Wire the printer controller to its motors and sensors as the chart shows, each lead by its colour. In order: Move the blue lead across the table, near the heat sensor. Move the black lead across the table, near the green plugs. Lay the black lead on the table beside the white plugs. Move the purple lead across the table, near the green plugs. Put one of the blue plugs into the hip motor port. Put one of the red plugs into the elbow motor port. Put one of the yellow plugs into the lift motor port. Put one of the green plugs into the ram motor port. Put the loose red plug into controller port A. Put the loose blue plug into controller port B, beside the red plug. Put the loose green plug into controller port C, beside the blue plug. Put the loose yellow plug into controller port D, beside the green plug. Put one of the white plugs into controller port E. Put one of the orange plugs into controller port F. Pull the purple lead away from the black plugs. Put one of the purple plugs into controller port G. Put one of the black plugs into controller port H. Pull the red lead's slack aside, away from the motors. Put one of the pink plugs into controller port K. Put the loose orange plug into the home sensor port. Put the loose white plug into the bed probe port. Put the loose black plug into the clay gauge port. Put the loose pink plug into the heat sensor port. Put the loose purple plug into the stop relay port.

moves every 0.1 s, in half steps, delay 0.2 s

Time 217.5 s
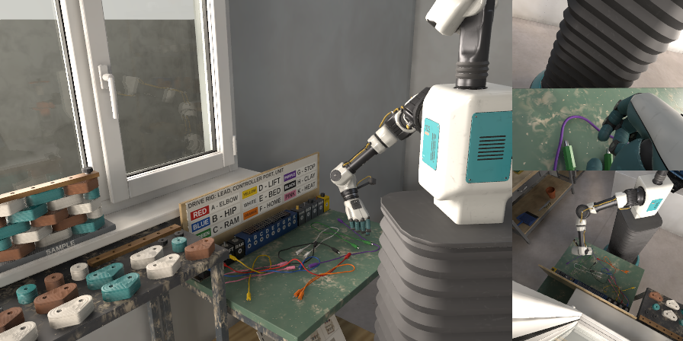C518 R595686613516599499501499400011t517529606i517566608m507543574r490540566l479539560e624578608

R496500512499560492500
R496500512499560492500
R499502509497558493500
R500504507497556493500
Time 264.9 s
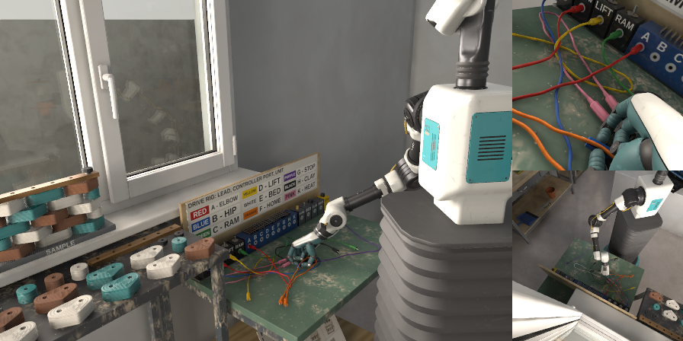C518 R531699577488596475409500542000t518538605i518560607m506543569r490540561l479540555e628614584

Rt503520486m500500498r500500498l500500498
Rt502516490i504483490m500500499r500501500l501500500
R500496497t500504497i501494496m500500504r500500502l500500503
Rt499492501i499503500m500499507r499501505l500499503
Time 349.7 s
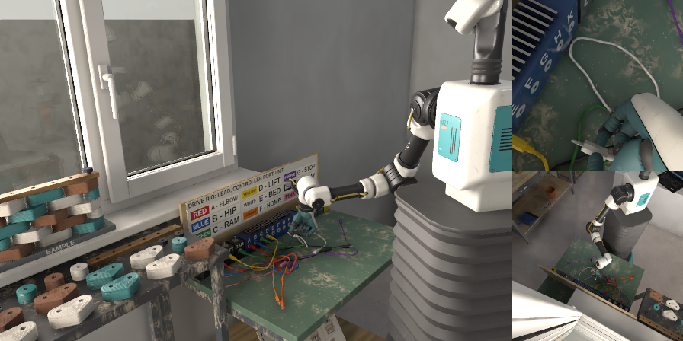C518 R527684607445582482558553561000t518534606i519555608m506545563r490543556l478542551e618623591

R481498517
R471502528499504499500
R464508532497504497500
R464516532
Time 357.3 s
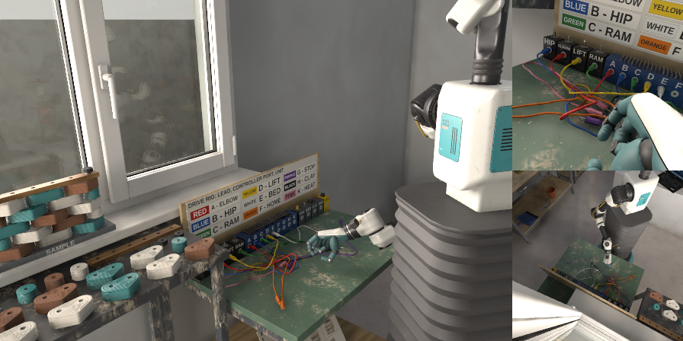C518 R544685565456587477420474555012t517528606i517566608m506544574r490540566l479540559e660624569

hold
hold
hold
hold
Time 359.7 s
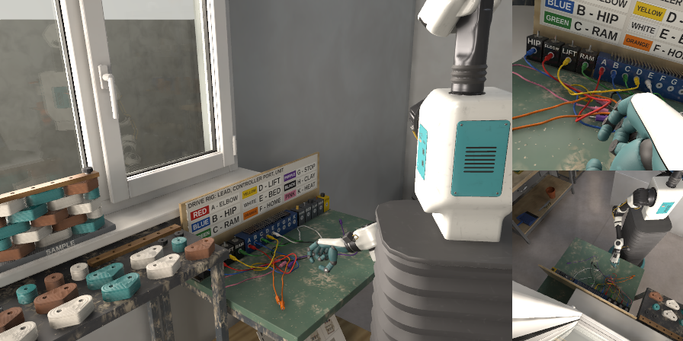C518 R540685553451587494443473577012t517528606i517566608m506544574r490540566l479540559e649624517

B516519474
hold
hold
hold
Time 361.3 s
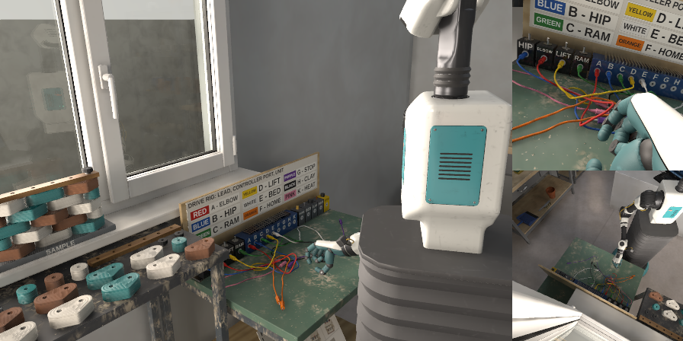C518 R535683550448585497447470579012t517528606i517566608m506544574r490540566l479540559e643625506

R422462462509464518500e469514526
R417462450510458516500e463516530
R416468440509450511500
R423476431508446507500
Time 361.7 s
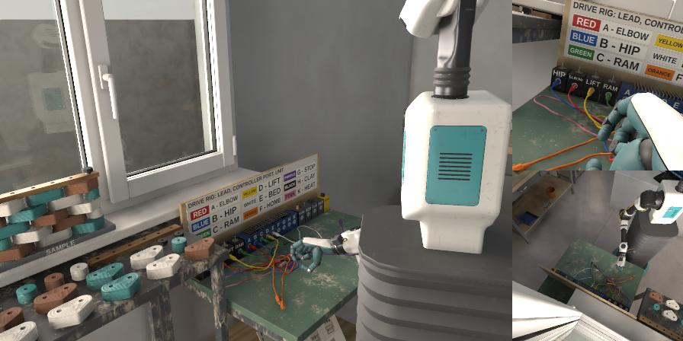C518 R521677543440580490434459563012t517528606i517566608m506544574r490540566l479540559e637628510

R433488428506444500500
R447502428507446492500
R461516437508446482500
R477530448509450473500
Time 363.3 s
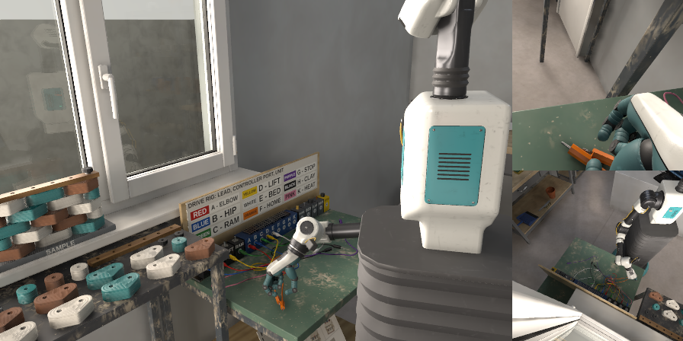C518 R510691523502596472400500490012t517528606i517566608m506544574r490540566l479540559e608632527

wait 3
R501498498
hold
hold
R501496498
hold
hold
R502502467500498500500
R503506438
R505516432501496498500
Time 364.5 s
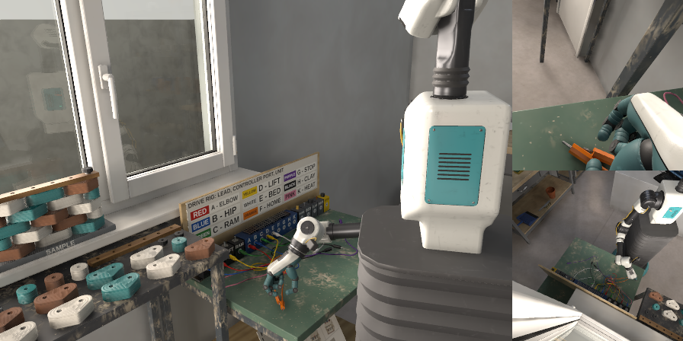C518 R510691523502596472400500490012t517528606i517566608m506544574r490540566l479540559e609633526

R504522455
R502528480501496498500
R499526497500496500500
R497518510
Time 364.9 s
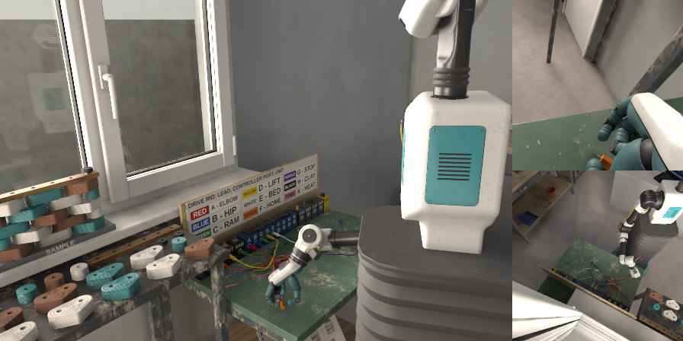C518 R511695512504596473401501488012t517528606i517566608m506544574r490540566l479540559e609635518

R498510514
R498502518
R498498520
R498498520
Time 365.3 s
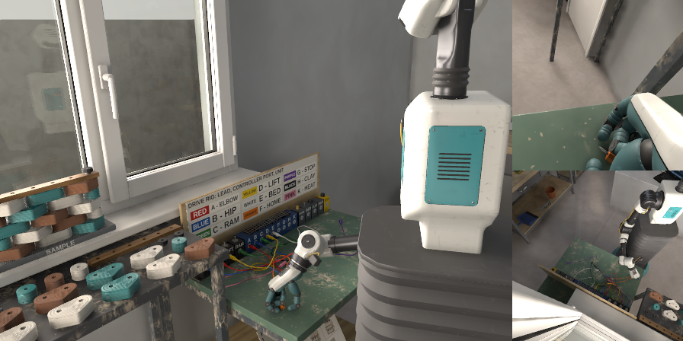C518 R511699514504596473401500486012t517528606i517566608m506544574r490540566l479540559e607635519

R496498520
R497498516
R498498512
R500498506
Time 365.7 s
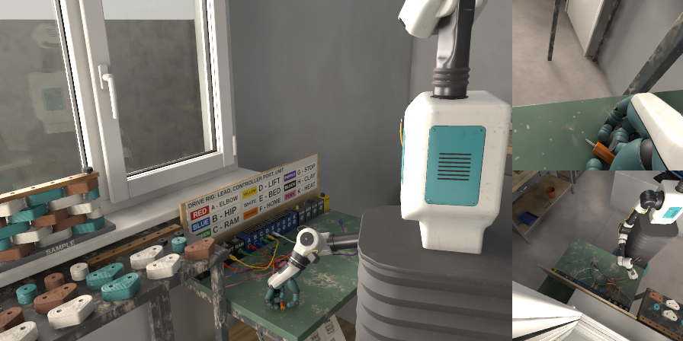C518 R510699519504596473401500487012t517528606i517566608m506544574r490540566l479540559e606634522

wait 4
R500496500
R500498500
hold
R499500497
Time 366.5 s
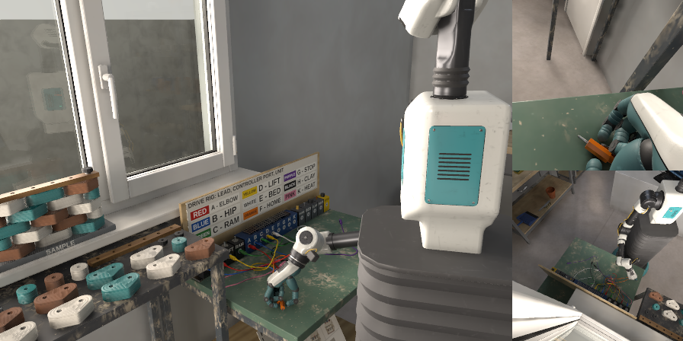C518 R510699520504596473401500487012t517528606i517566608m506544574r490540566l479540559e606634523

hold
hold
hold
Rt500505500i501495500
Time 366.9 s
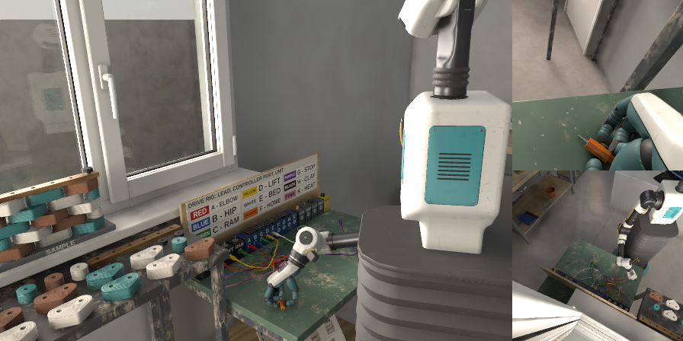C518 R510699520504596473401500487012t517528606i517566608m506544574r490540566l479540559e606634523

R501498498
Ri501495500
Rt500502500i500494500
Rt500501500i500499500
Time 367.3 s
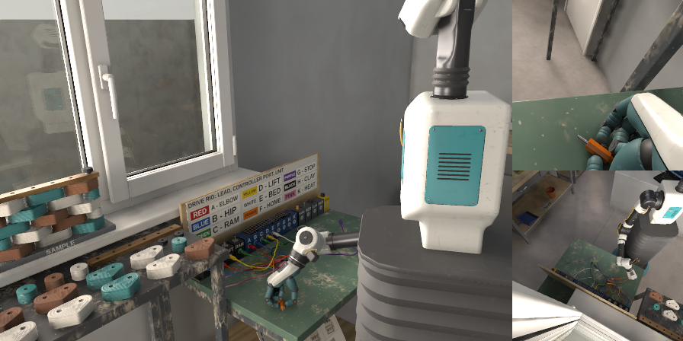C518 R510699520504596473401500487005t517532607i518561608m506544574r490540566l479540559e606634523

Rt501503497i501494496m500500499r500500499
Rt502513492i503487491m500500497r500500497l500500498
R498498499t502515491i503485490
Rt501509496i501492496m500500497r500500497l501500497
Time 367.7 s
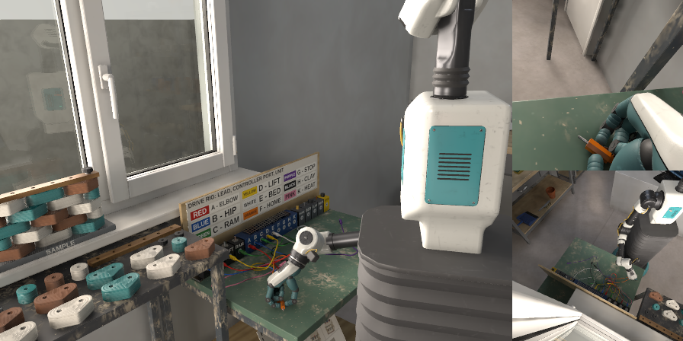C518 R511699520504596473401500487001t518534605i519557606m506544573r490540565l479540559e606634523

Rt501508497i500491497m500500497r500500497
Rm500500497r500500497l501500498
Ri502491496m500500497r500500497l500500498
hold
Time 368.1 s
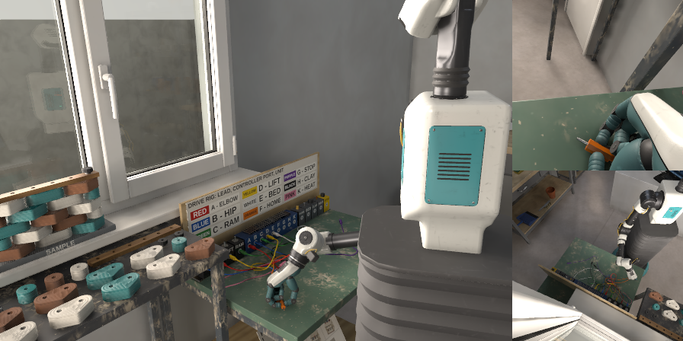C518 R510699520504596473401500487000t517535605i518557607m507544569r490540561l479540556e606634523

R501496498m500500497r500501497l500500498
R500486500500498500500
R503474503502496501500t501511495i501489494m500500497l500501498
R508452513505486504500
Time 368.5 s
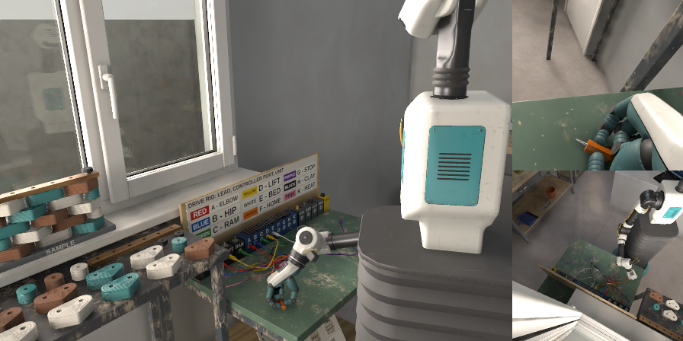C518 R511698520504596473401500486000t517535605i520557608m507544565r491540558l479540553e606634523

R517438524511474506500t502511495m500501498r499501499
R526428538517458507500t503512494i503488493l500501499
R533428546521448507500t503514493i503486492r499501499
R539430550523442505500t503517491i503484490r500501499
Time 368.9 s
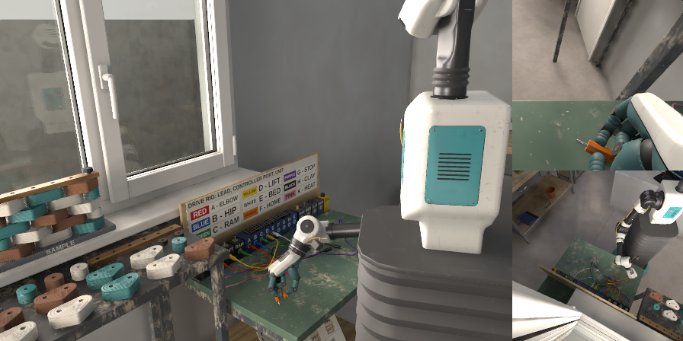C518 R514688525505598480405498470001t517535606i518556608m507544563r490541557l478541552e609631530

R540432553523442505500t503519489i504482488r500502499
R542434553524440504500t503521488i504481487
R542436553522442503500t504523486i504479485
R542438551523442501500
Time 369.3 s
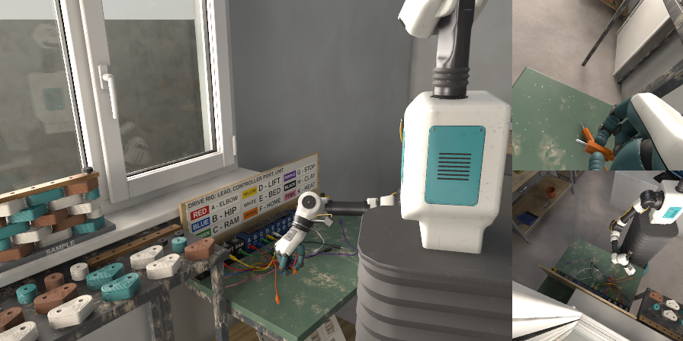C518 R522674536505600499424503435000t517535605i519556608m507545563r490543556l478542551e612624543

R544438554523440501500i505479484
R546438555523440501500
R546438555521440498500
R547440555520440496500
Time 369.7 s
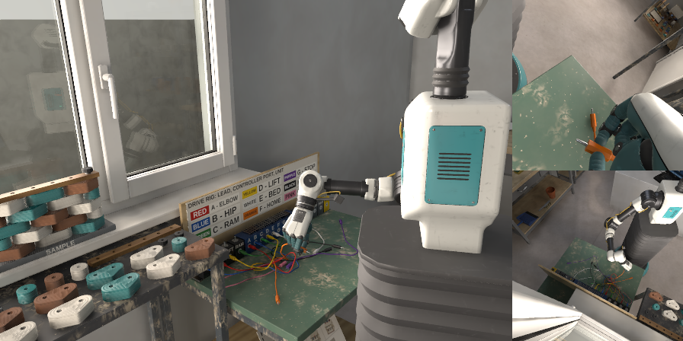C518 R530662548500599516456514411000t517536606i519556608m507545563r490543556l478542551e614615556

R547442555518440495500
R549448558515442492500
R547458555513446492500
R542472547511454491500
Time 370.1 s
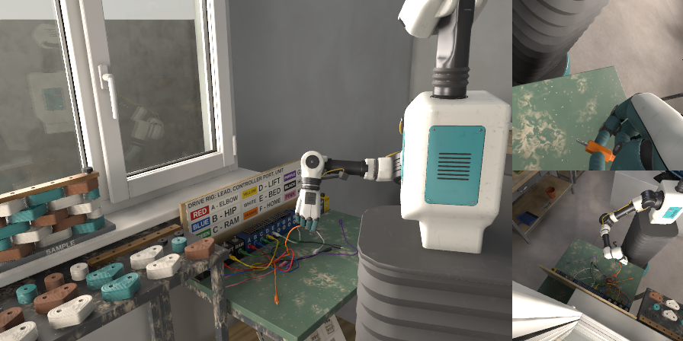C518 R540651560493596527495526404000t517536606i519556608m507545563r490543556l478542551e616603566

R534482538509462492500t505520487i505480486
R524490524504474493500t504517490i504483489m500501499l500501499
R514494515501484496500t503513493i503487492r500501499
R506496506501492498500t502510495i502489494
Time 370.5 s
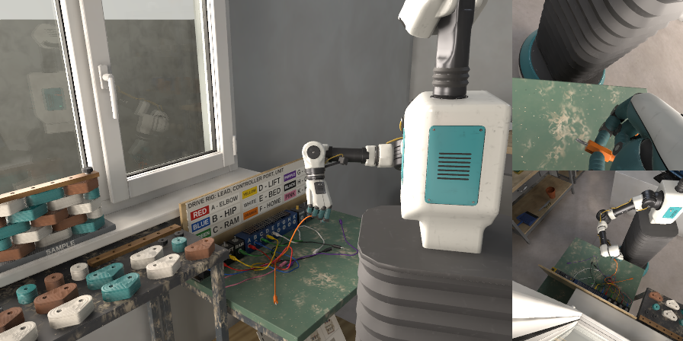C518 R547647568490595530522531408000t518536606i519556608m507545562r490543556l478542551e618595571

hold
hold
R499498497
hold
B499499502
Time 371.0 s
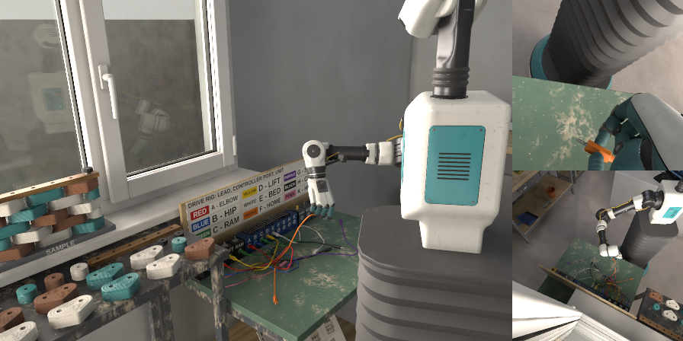C518 R547647569490595530526531409001t518535606i519556608m507546562r490544555l478543550e618595571

B496496507
B492491515
B489486524
B485482532
B481477539
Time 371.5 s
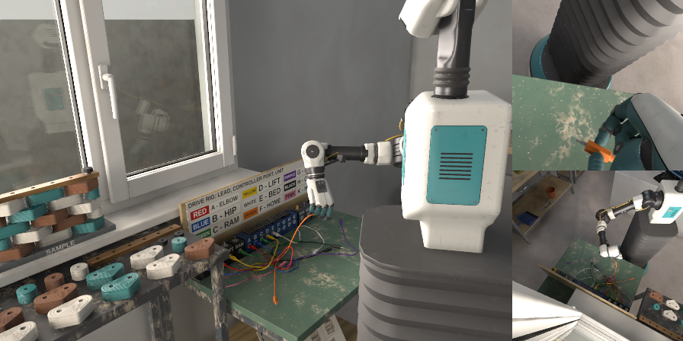C518 R546647569489595529528531409001t518535606i519556608m507546562r490544555l478543550e617595574

B478474545
B476471551
B474468556
B473466557
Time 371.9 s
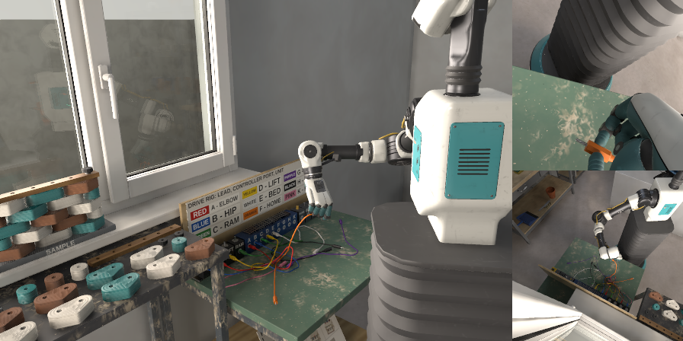C518 R544647571486595528539531413001t518535606i519556608m507546562r490544555l478543550e613595584

B472465560
B472465560
B473466559
B474467556
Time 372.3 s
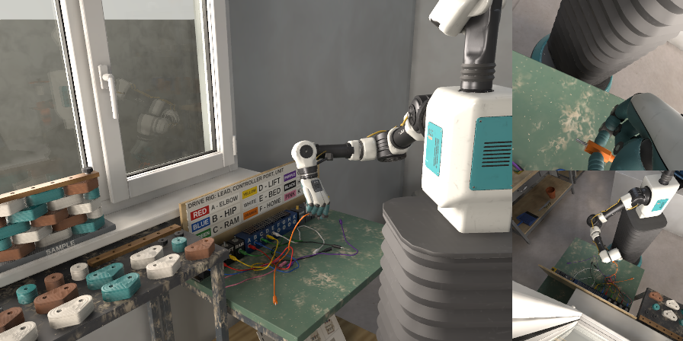C518 R541647572481595525552531421001t518535606i519556608m507546562r490544555l478543550e606595596

B475469554
B477471549
B479475543
B483479536
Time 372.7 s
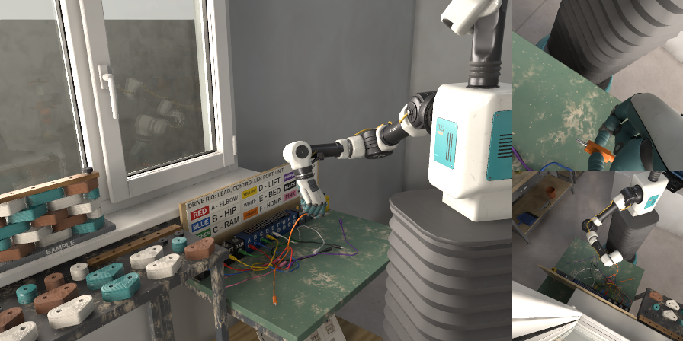C518 R537647572477595522564531430001t518535606i519556608m507546562r490544555l478543550e598595606

B486484529
B490488521
B494493512
hold
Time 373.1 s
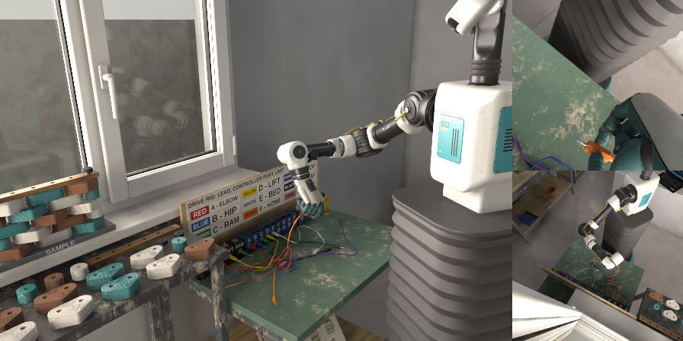C518 R535647572475595519571531437001t518535606i519556608m507546562r490544555l478543550e593595612

hold
hold
hold
hold
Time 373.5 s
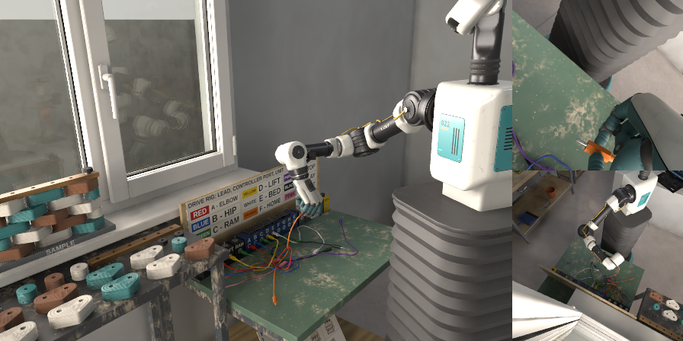C518 R534647572475595519572531438001t518535606i519556608m507546562r490544555l478543550e592595612

hold
hold
R501502502501494502500
R502508509504488505500
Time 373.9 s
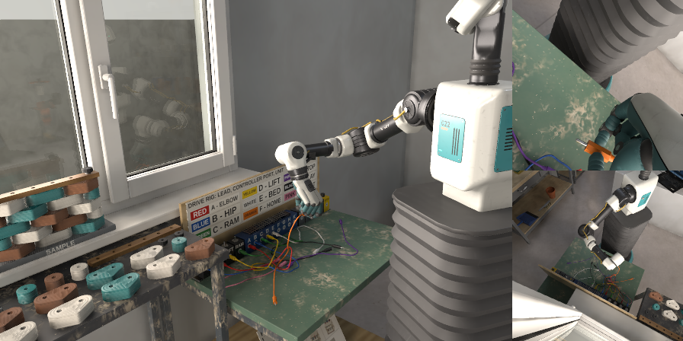C518 R534647572475595519572531438001t518535606i519556608m507546562r490544555l478543550e592595612

R504520520505476509500
R505532532507464512500
R506546546508452514500
R508556558513442516500
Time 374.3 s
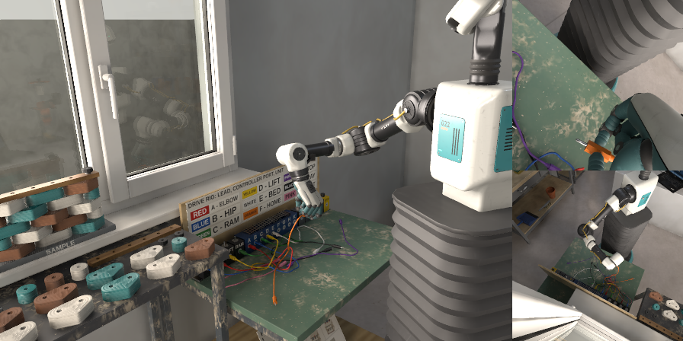C518 R534650575469593518577535447001t518535606i519556608m507546562r490544555l478543550e594592614

R507562566513438516500
R509562565514436514500t503513494i503487492m500499501r500499501l500499501
R507558563514436511500t503515492i503485490
R506554562516436510500t503518490i504483488
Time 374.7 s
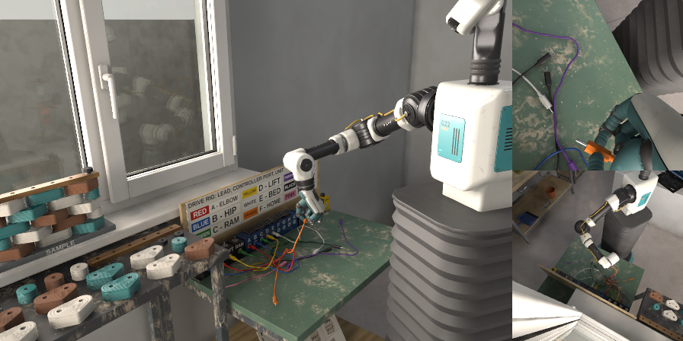C518 R535662587454588510587547483001t518535606i519556608m507546562r490544555l478543550e599586619

R505552563516436510500t503520488i504481486
R503550562516436510500t504522487i505480485
R501546558515438509500t504522486i505479484
R498542555515442509500
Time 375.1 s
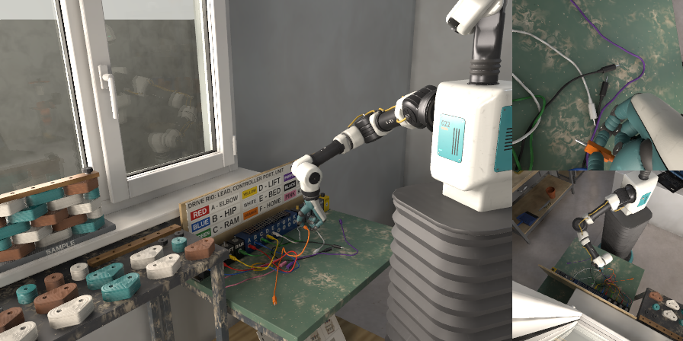C518 R536673599446584497581553525000t518535606i519556608m507545563r490543556l478542551e602582621

R493534549512454508500
R487526541509468505500
R485518530505482503500
R487508516504492502500t503521487i505480485
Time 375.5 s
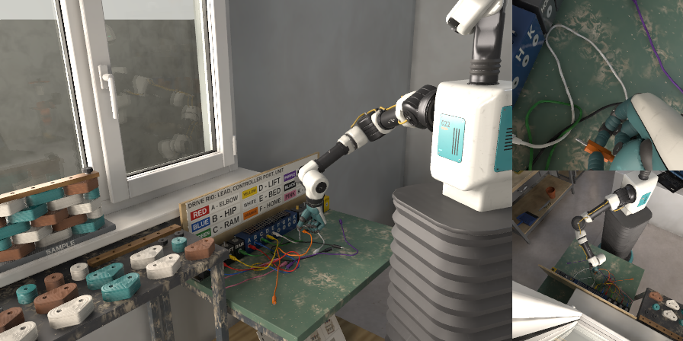C518 R535682610445582484562554557000t518536606i519556608m507545563r490543556l478542551e605583621

R492502506t503516491i504483489m500501499r499501499l501501499
Rt502512494i503487492m500501498r499501498l500501498
Rt501510496i502489494m500501499r500501499l500501499
hold
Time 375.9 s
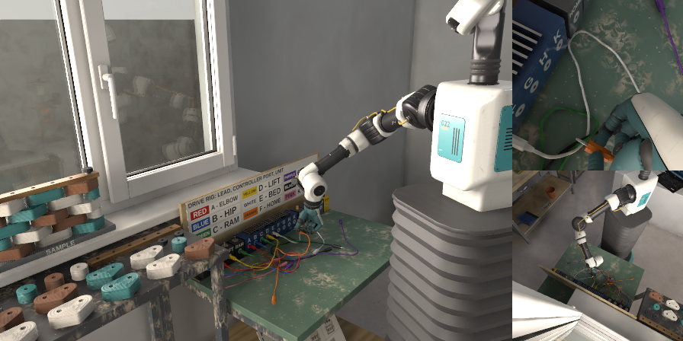C518 R533684613445582482558553562000t518535606i519556608m507545562r490543556l478542551e605585620

Ri502489493m500500501l501499501
hold
hold
R499496498
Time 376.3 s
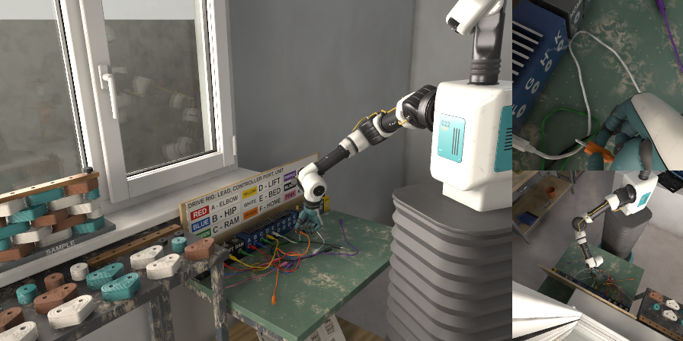C518 R533684613445582482559553561001t517535607i519556608m507546562r490544555l478542550e605585620

hold
hold
Rt503511494r500499501
hold
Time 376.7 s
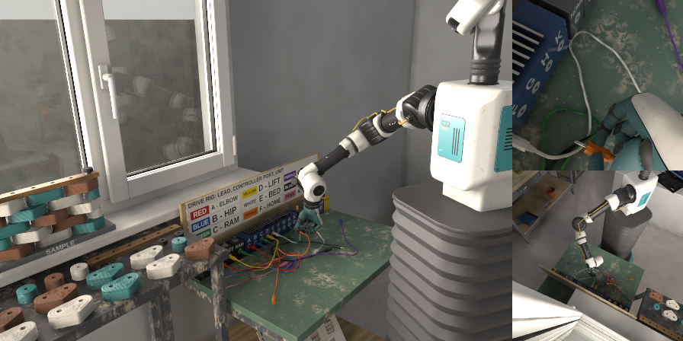C518 R533684613445582482559553561001t517535607i520556608m507546562r490544555l478542551e605585620

hold
hold
R491498508497500497500
R481498518496500495500
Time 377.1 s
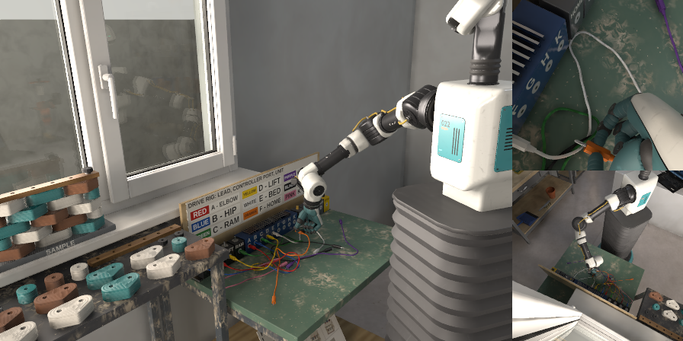C518 R533684613445582482559553561001t518535606i520556608m507546562r490543556l478542551e605585620

R469502528495502494500
R464508535495502494500
R461514534493502495500
R467518529493500495500t502513493i501487492
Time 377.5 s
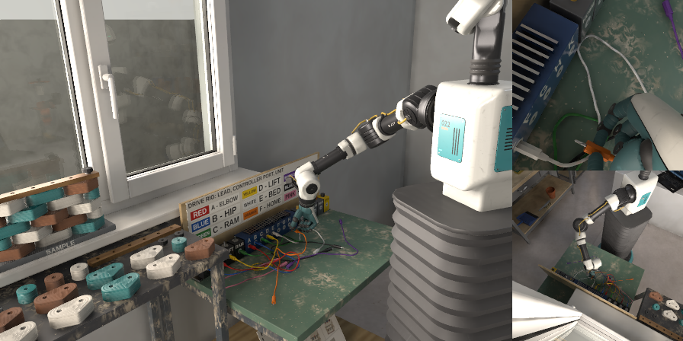C518 R527685618448583480561553559001t518535606i520556608m507546562r490543556l478542551e603590618

R475520523t503516491i502485490
R481516518t503515492
R484510513t502511495i501489493r499501499
R488502510i502490494
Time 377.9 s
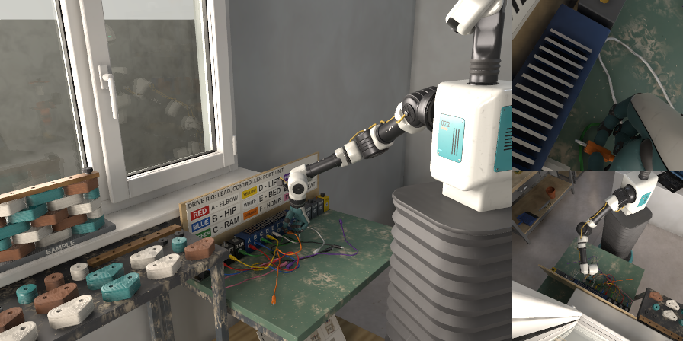C518 R522689624450584477562553557001t518535606i519556608m507546562r490543556l478542551e599598612

R489498509
R490496510i500489493
R492496506
hold
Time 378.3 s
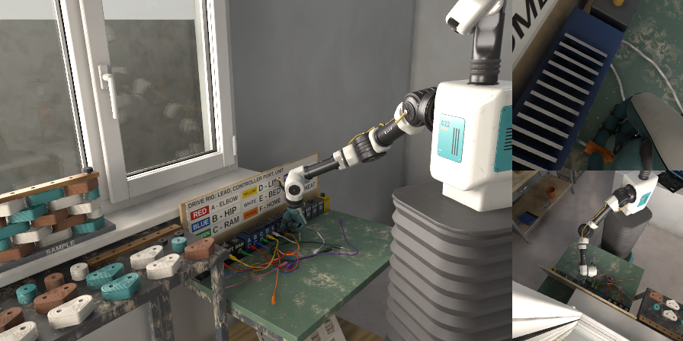C518 R519690626450583477562553558001t518535606i519556608m507546562r489544555l478542551e597599611

Rt503513493i503487492
Rt503516491i503485490
Rt504518490i504483489
R496496501t504521487i505481486
